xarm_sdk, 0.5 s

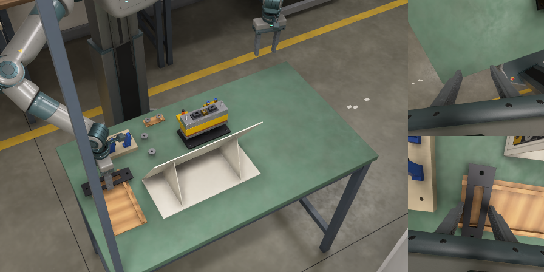R 508 -470 28, 0 0 -100, 97 -24 0, 60. L 489 373 188, 0 0 -100, -41 -91 0, 68. Base. Camera 1497 -880 1506, -48 43 -77, 65 76 2
right.set_servo_cartesian([508.5, -470.2, 27.6, -180.0, 0.3, 75.8])
right.set_gripper_position(398)
left.set_servo_cartesian([489.5, 372.8, 187.7, 179.8, 0.0, -24.0])
left.set_gripper_position(451)
base.move(0.0, 0.0, 0.0)

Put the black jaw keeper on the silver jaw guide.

right.set_servo_cartesian([508.4, -470.4, 53.0, -180.0, 0.3, 75.8])
right.set_gripper_position(302)
